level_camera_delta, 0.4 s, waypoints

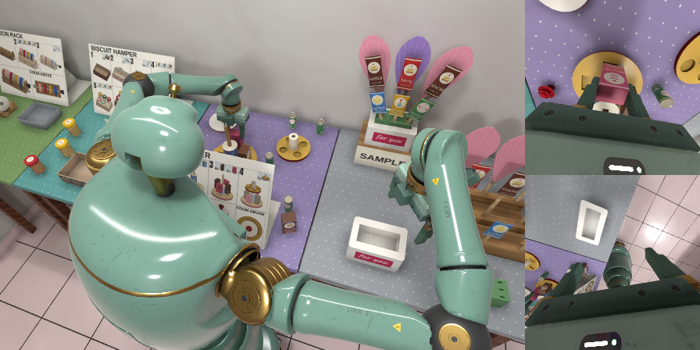R 272 671 388, 0 100 0, 24 0 -97, 110. L -164 945 925, -2 100 -8, 95 -1 -30, 46. Base. Camera 1049, -5 79 61, 100 6 0

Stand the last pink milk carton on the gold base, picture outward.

R500500500 L500502500500500500489 B500500500
